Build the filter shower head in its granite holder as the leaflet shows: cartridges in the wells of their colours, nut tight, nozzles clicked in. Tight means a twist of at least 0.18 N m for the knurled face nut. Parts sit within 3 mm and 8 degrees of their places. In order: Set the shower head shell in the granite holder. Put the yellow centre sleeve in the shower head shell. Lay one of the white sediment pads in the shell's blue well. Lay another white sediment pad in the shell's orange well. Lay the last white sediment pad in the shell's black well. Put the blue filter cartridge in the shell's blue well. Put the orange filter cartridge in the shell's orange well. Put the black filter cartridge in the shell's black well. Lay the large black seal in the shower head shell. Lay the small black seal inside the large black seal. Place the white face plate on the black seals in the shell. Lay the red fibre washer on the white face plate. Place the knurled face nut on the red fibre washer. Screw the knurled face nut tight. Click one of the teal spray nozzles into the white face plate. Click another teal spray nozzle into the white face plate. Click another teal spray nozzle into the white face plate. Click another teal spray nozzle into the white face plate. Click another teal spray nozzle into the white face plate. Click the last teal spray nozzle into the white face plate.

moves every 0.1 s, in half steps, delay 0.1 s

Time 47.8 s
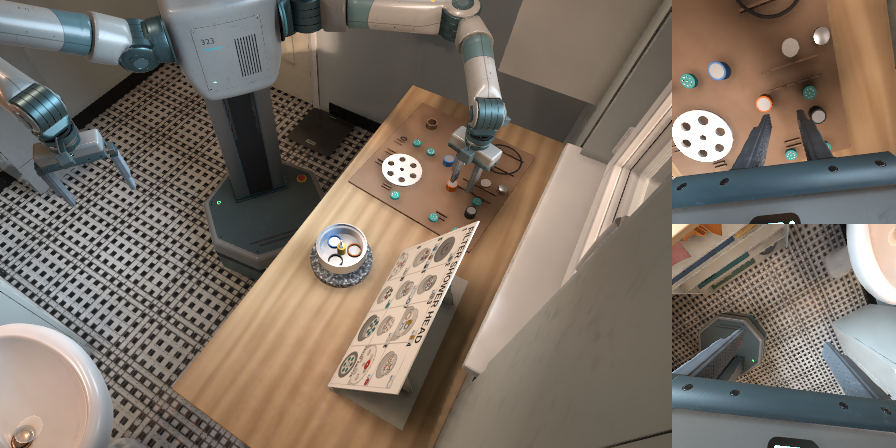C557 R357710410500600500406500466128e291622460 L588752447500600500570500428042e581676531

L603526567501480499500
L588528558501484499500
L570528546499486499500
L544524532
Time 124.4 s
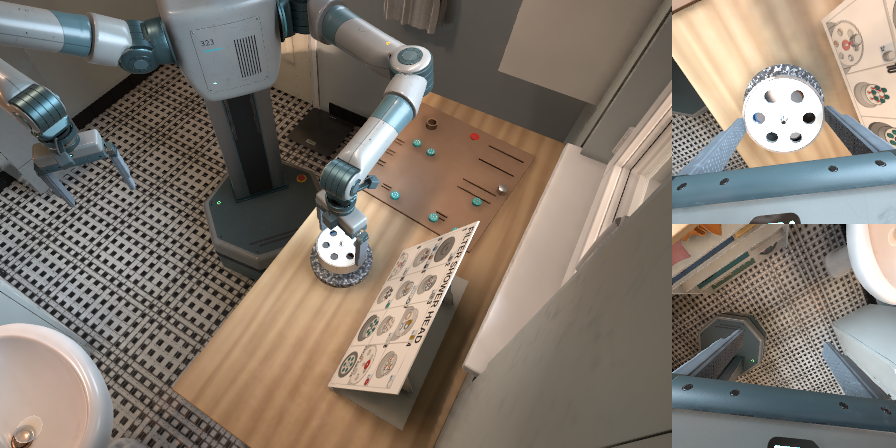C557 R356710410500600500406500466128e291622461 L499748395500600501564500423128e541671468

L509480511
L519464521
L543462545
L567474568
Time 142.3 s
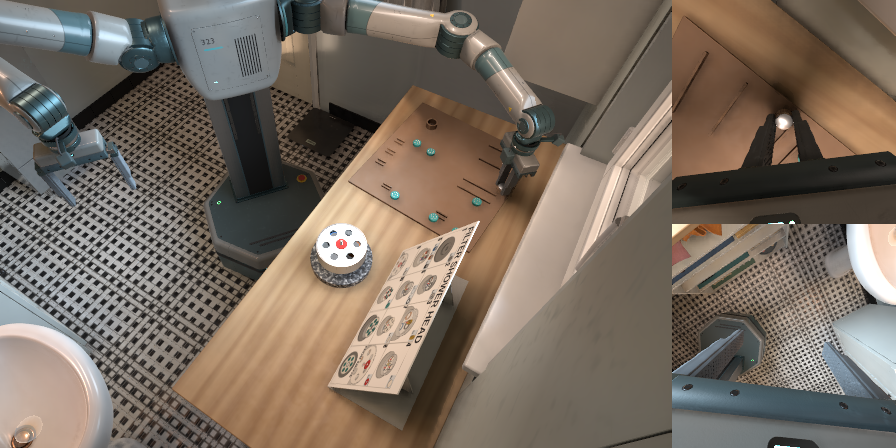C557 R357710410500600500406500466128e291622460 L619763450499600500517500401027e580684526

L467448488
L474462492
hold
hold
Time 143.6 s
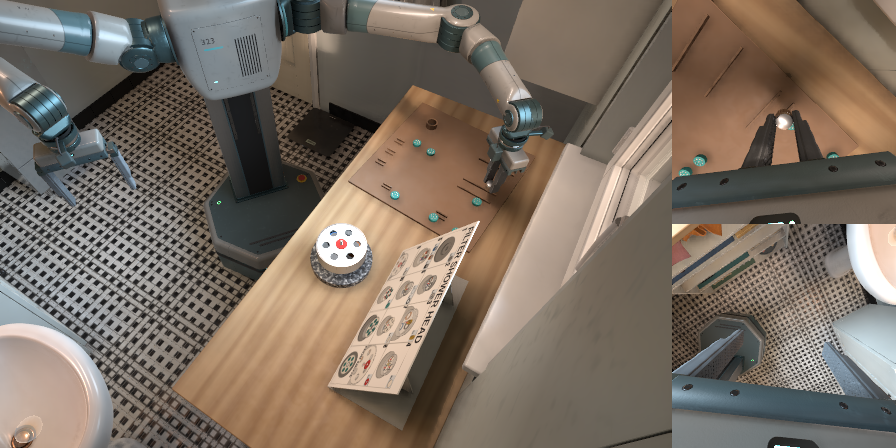C557 R357710410500600500406500466128e291622460 L605752444500600500525500403027e580680526

L382480449500468500500
L379482449500466500500
L381482448500466503500
L381482448500466503500
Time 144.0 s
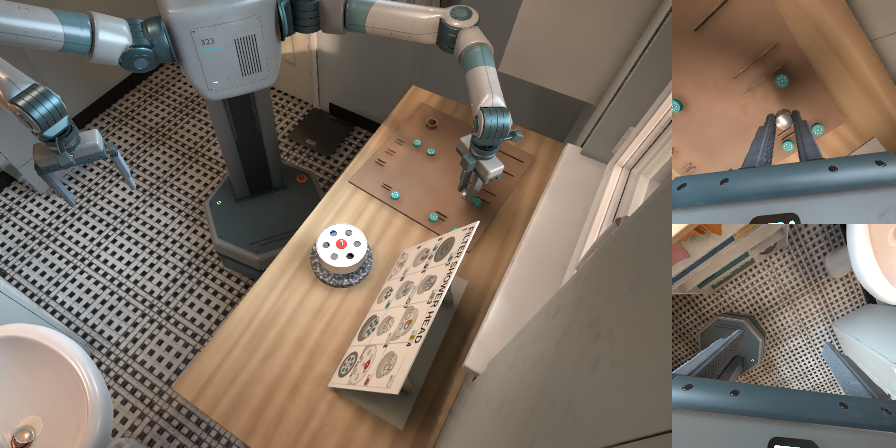C557 R357710410500600500406500466128e291622460 L584749434501600500544500410027e579678520

L381482448499466501500
L379482449500466500500e472488437
L381482451500466500500e468488430
L381482451500468500500e464484428
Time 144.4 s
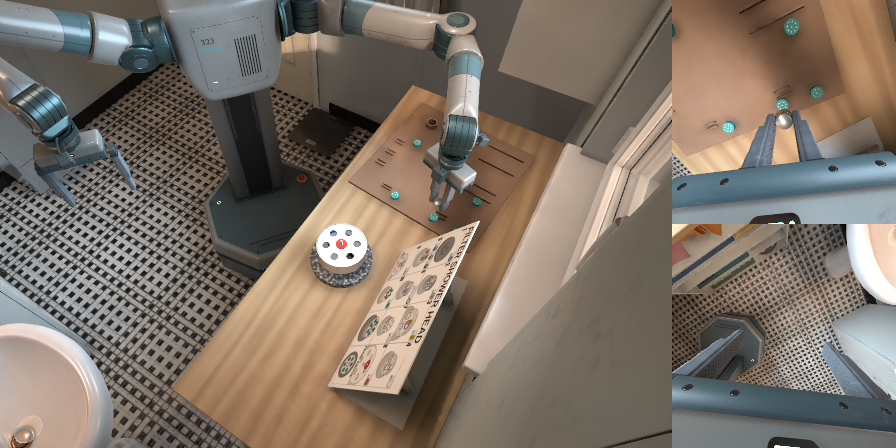C557 R357710410500600500406500466128e291622460 L563746424500600500562500422027e575676511

L382482449500468500500
L382482449499468501500
L381480448499466501500
L382482449499466501500
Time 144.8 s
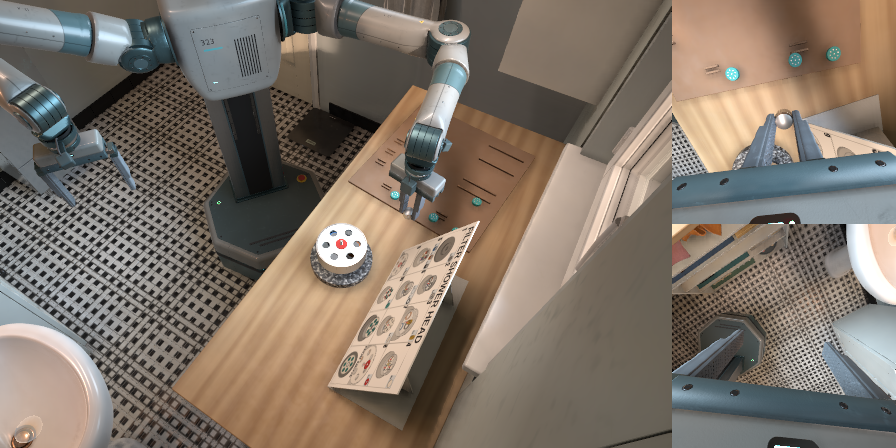C557 R357710410500600500406500466128e291622460 L542743415500600500577500436027e568674498

L382482449500466500500
L382482449500466500500
L382482449500468500500
L385484452499468501500
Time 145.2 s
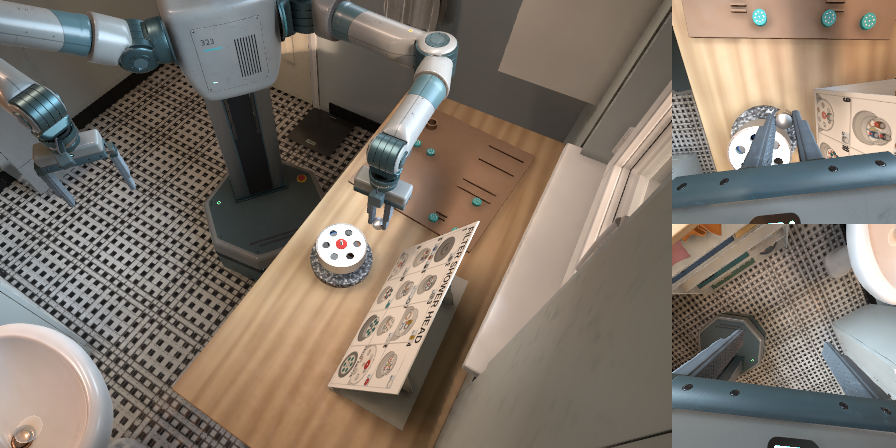C557 R357710410500600500406500466128e291622461 L520741405500600501589500454027e558672484

L392488453499470501500e426486430
L410496463499474501500e436492443
L433502471497480500500
L462506485
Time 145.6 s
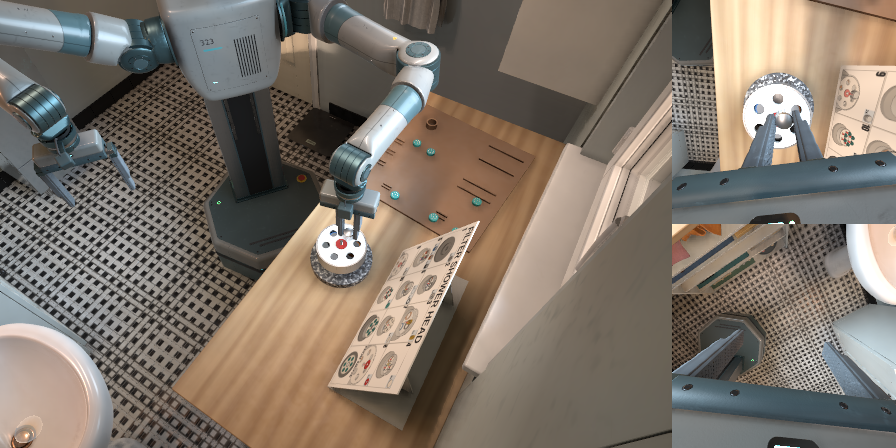C557 R356710410500600500406500466128e291622461 L502739397500600501595500470027e546670472

L484508496
hold
hold
hold
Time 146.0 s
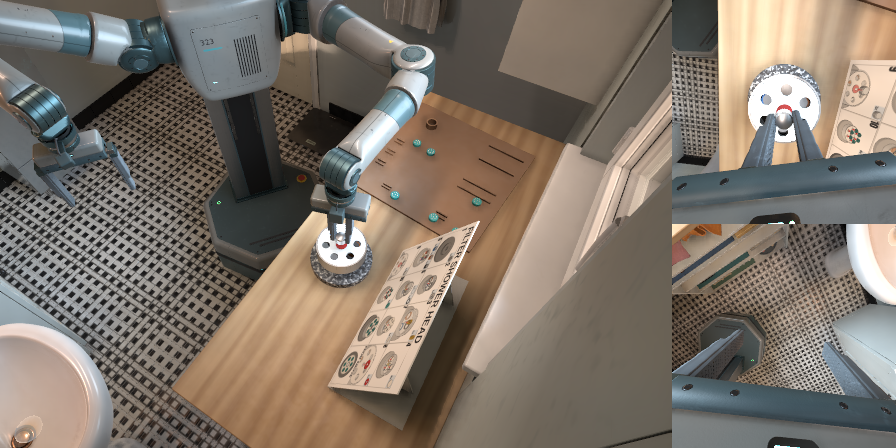C557 R357710410500600500406500466128e291622461 L499741395500600499596500473027e542670469

hold
hold
hold
L503498503
L504498504
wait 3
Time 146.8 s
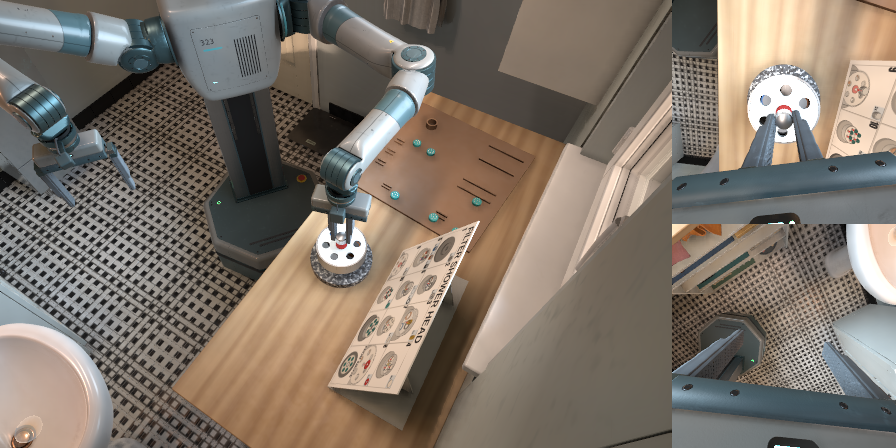C557 R356710410500600500406500466128e291622461 L499741395500600500596500473027e543670469

L500500503503498500500
L500502503
L500510503
L503516503
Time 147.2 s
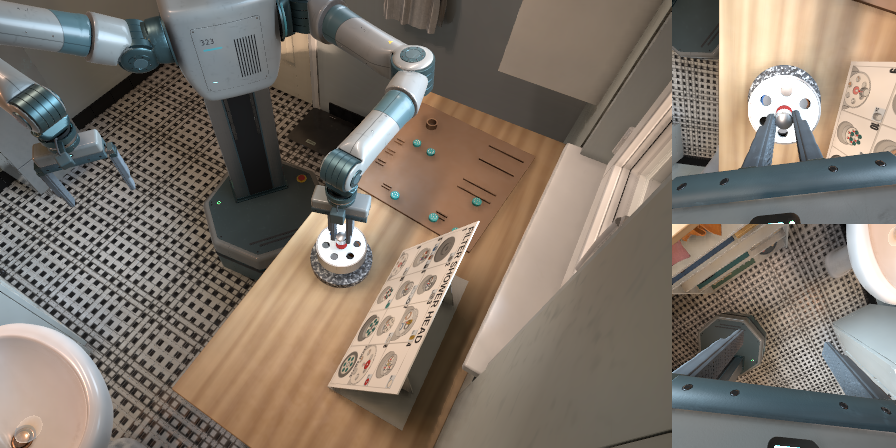C557 R356710410500600500406500466128e291622461 L499741396500600501597500474027e542671469

L503518503
L503516503
hold
hold
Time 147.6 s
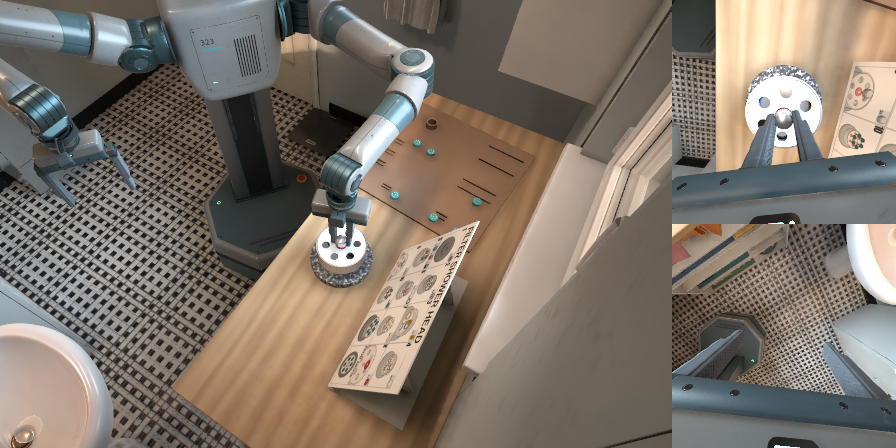C557 R356710410500600500406500466128e291622461 L499744395500600501597500474027e542672469

hold
L500502503500546500500
L500502503500590500500
L500502503500622500500
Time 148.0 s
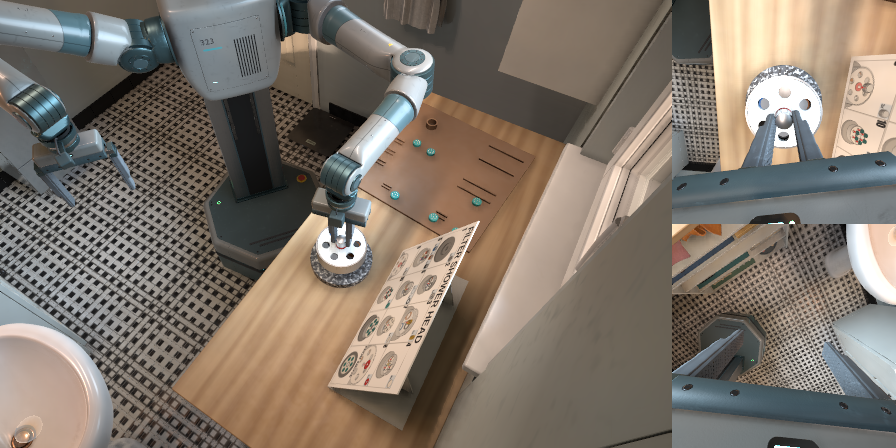C557 R356710410500600500406500466128e291622461 L499744396500600501592500460027e542673469

L501502501500630500500
L501502501501634501500
L501502501500634500500
L501502501500634500500
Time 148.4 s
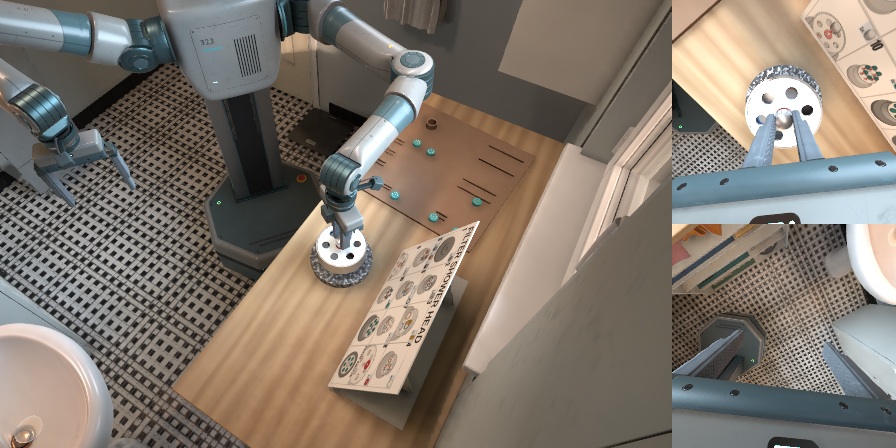C557 R356710410500600500406500466128e291622460 L499744395501600501536500407027e542674468

L500502503500634500500
L501502501500634500500
L501502501500632500500
L501502501500632500500e497504497
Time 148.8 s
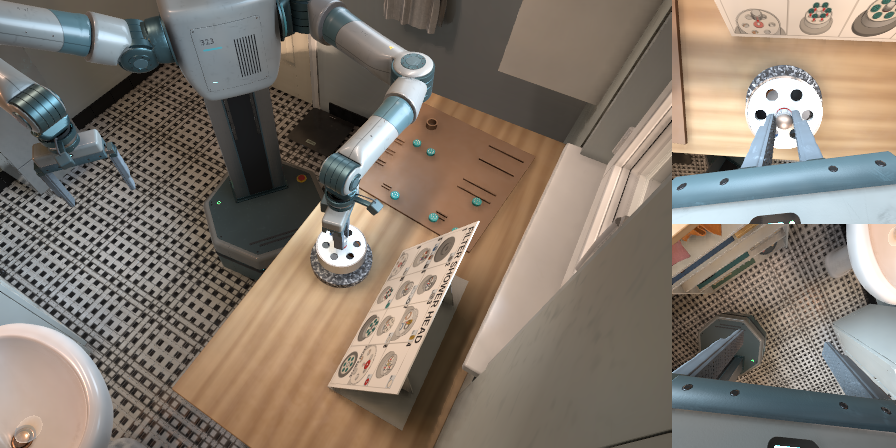C557 R356710410500600500406500466128e291622460 L499744395501600500457500410027e542675469

L501502501500634500500
L500502503500634500500
L500502503500634500500
L501502501500634500500
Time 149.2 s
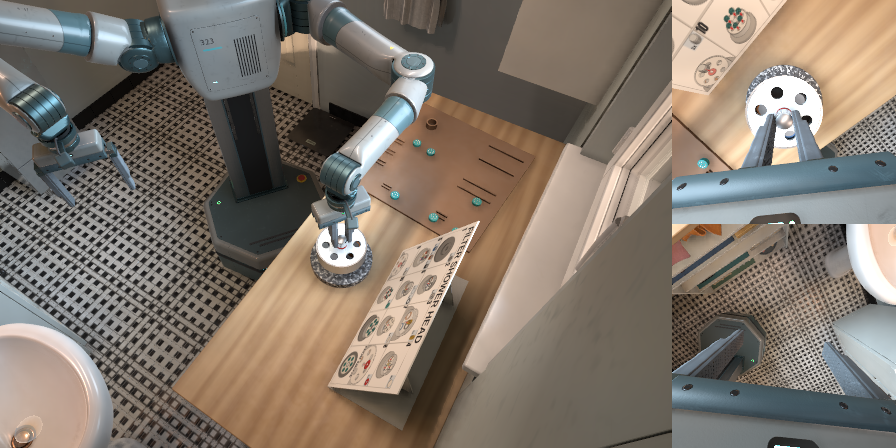C557 R356710410500600500406500466128e291622460 L499744395500600500405500470027e543676469

L501502501500626500500
L501502501500588500500
hold
hold
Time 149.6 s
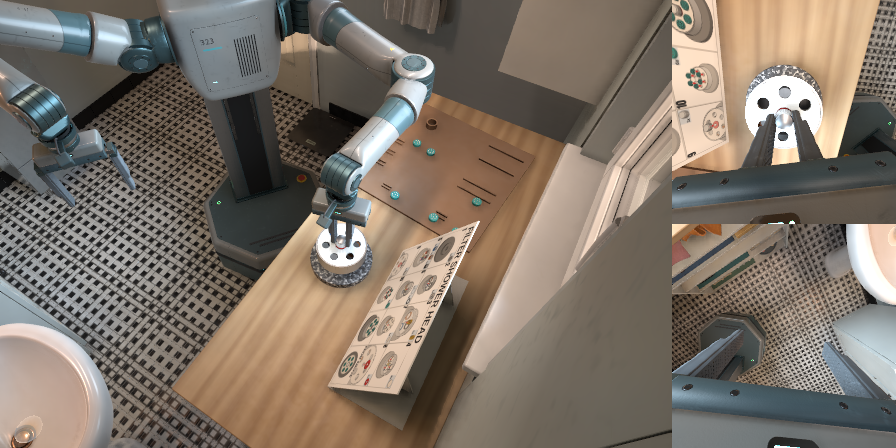C557 R356710410500600500406500466128e291622460 L499744395500600500406500535027e543677469

hold
hold
L500502503500502500515
L500502503500502500507
hold
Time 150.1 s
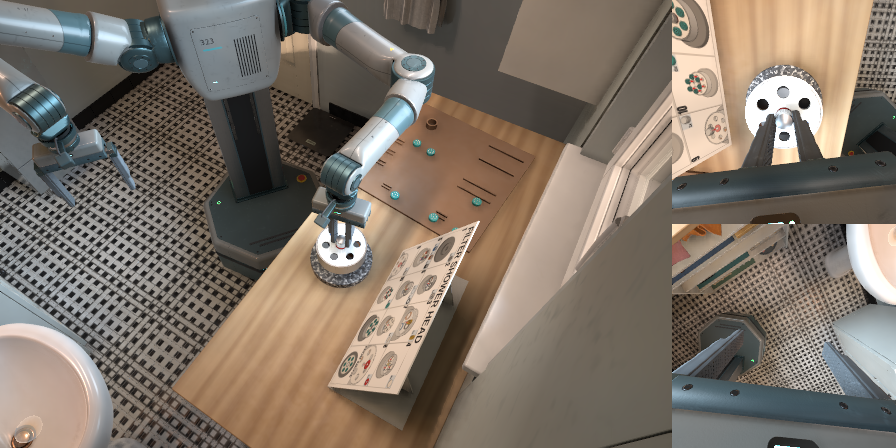C557 R356710410500600500406500466128e291622460 L499745395500600500407500538039e543677469

hold
L501496504497492500500
L503496503497456500500
L503498503500414500500e496496496
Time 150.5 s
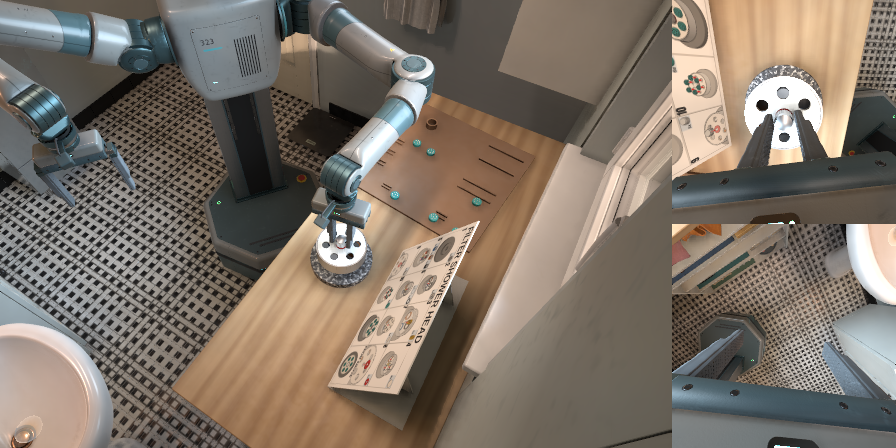C557 R356710410500600500406500466128e291622461 L499745395500600500407500537034e543677469

Re506500494 L501498501500386500500
L500500503500376500500e494492497
L500500503500374500500
L500496503500372500500
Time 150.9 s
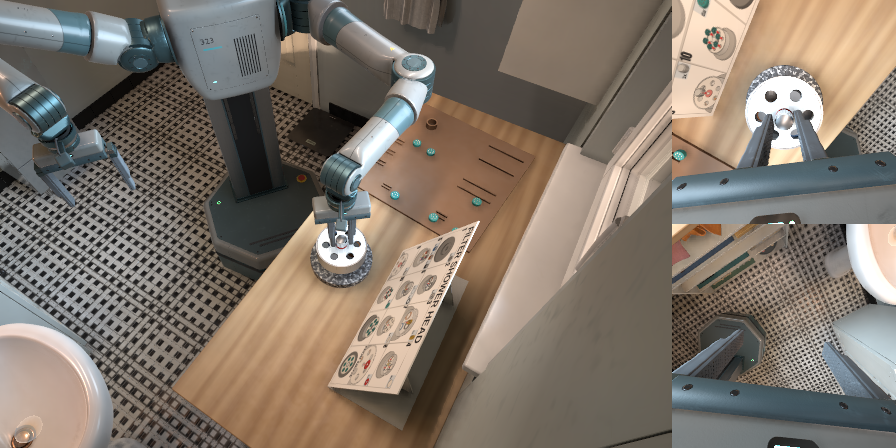C557 R356711410500600500406500466128e291622461 L499745395500600500403500478034e543676469

L500496503500372500500
L501498504500372500500
L503498503500372500500
L503498503500372500500
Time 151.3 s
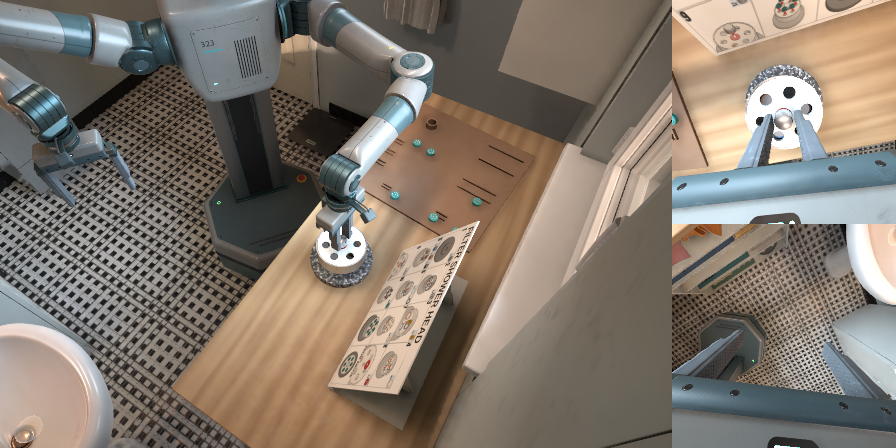C557 R356710410500600500406500466128e291622461 L499745395501600500448501415034e542675469

L501498501499372499500
L500498503499372499500
L500498503499372499500
L500498503499372501500
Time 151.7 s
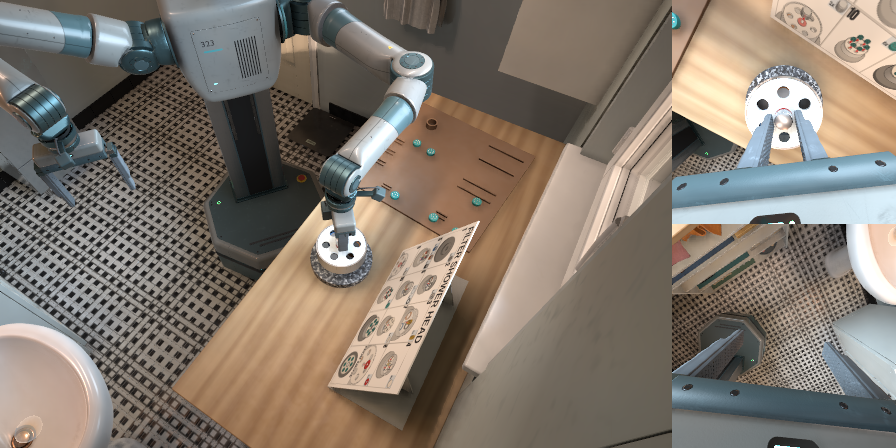C557 R356710410500600500406500466128e291622461 L499745395501600501524501403034e542674468

L501498501499374501500
L503498503500374500500
L503498503500372500500e496492496
L500498503500372500500
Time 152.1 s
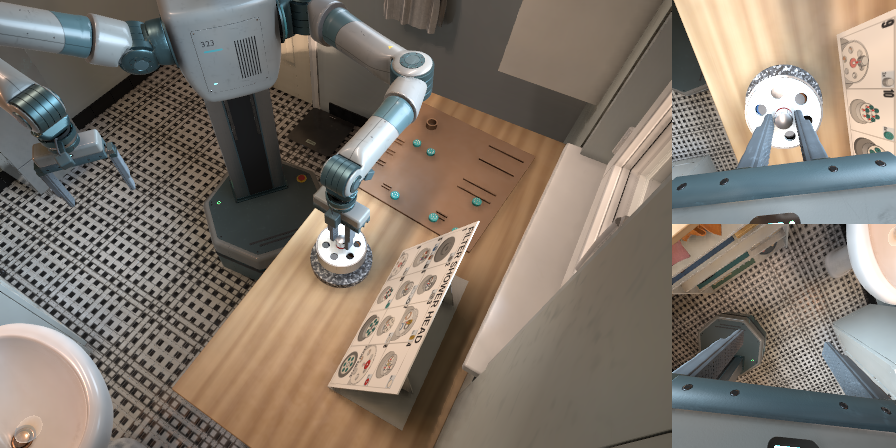C557 R356710410500600500406500466128e291622461 L499745395500600501586500448034e542674468

L500498503499372499500
L500500503499372499500
L500498503500372500500
L500498503500372500500
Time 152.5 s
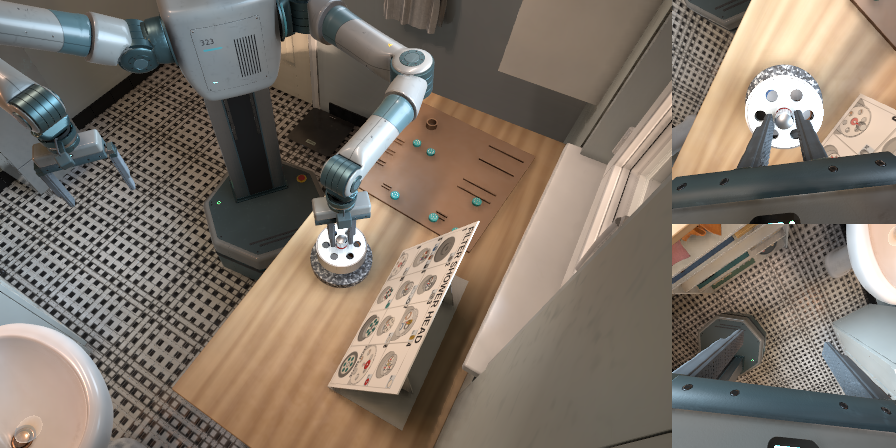C557 R356711410500600500406500466128e291622461 L499745395500600501597500525034e542672468

L503498503500372500500
L503498503500380500500
L503498503500416500500
hold
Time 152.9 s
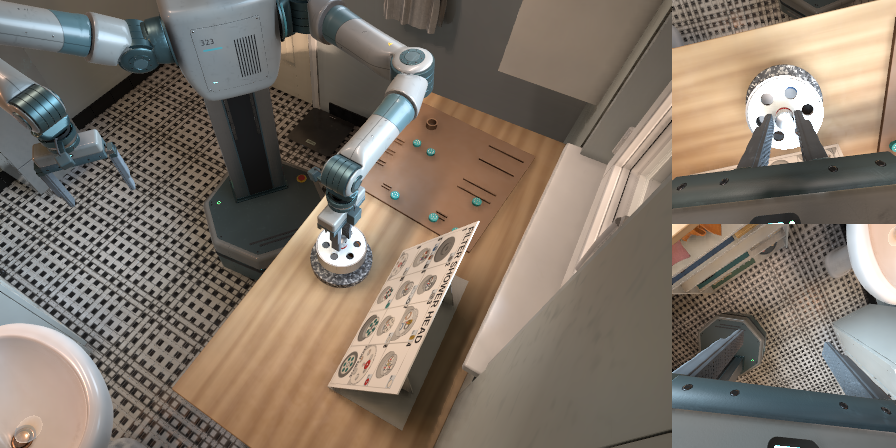C557 R356710410500600500406500466128e291622461 L499745395499600501551500586034e542672469

L500498503
hold
hold
L500498503500500500480
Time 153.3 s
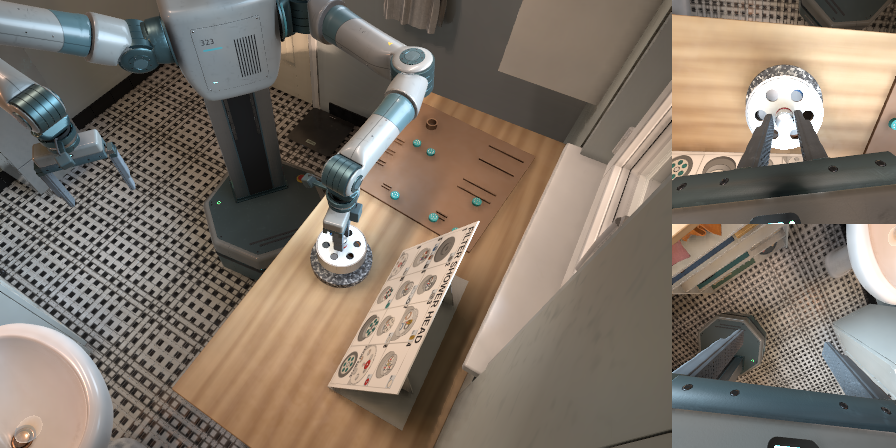C557 R356710410500600500406500466128e291622461 L499745395499600501534500594034e542672469

hold
hold
hold
L501498501500508500500
L501498501499544501500e496498496
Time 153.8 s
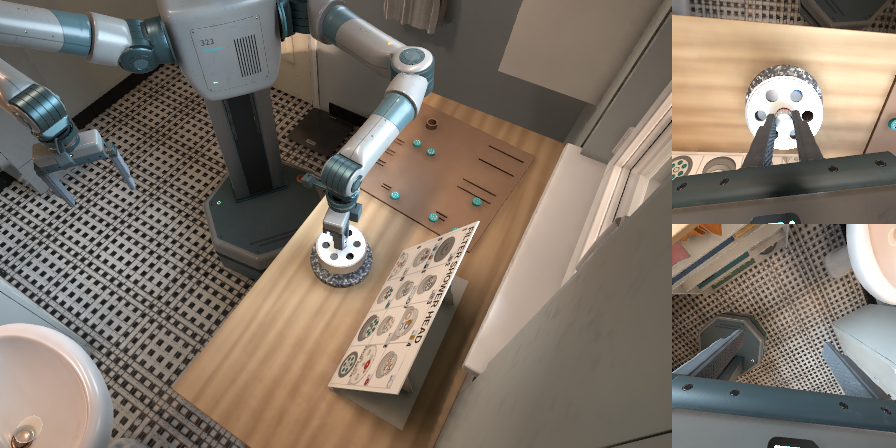C557 R356710410500600500406500466128e291622461 L499745395499600501534499594027e542672469

L503500503499584501500
L503500503499612501500
L501500501497622500500
L501498501499626499500
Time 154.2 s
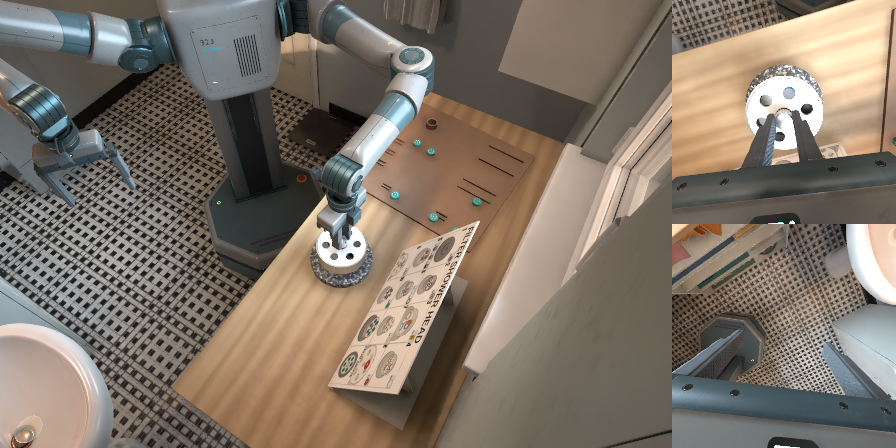C557 R356710410500600500406500466128e291622461 L499745395499600501569500572027e542672469

L501498501499626499500
L501498501500626500500
L501498501500626500500
L503500503499626501500
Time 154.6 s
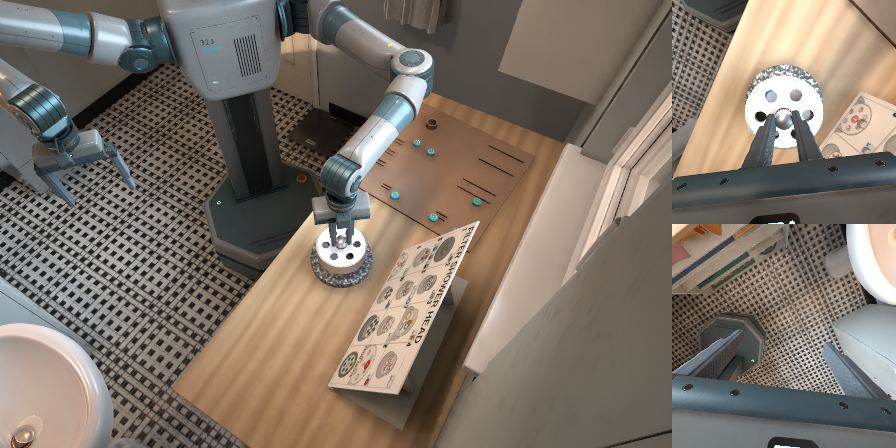C557 R356710410500600500406500466128e291622461 L499745395500600501600500503027e542673468

L503500503499626501500
L503500503499626501500
L501498501500628500500
L501498501500628500500e494502494
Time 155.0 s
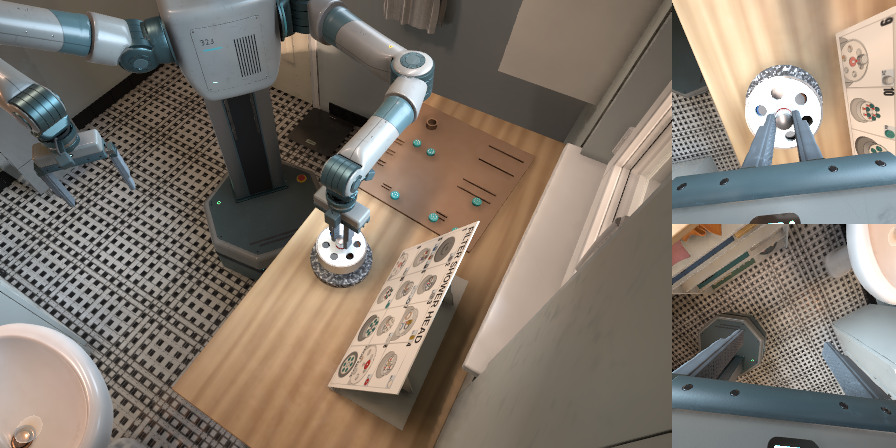C557 R356710410500600500406500466128e291622461 L499745395500600501573501431027e542674468

L501498501500626500500
L501498501497626500500
L501498501497626500500
L501498501500626500500
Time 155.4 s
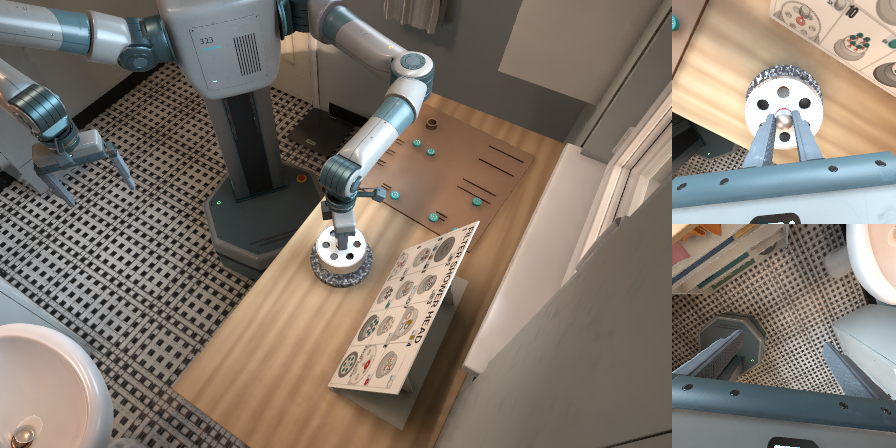C557 R356710410500600500406500466128e291621460 L499745395500600501503501400027e542675468

L501498501500626500500
L501498501500626500500
L501498501499626501500
L501500501499626501500
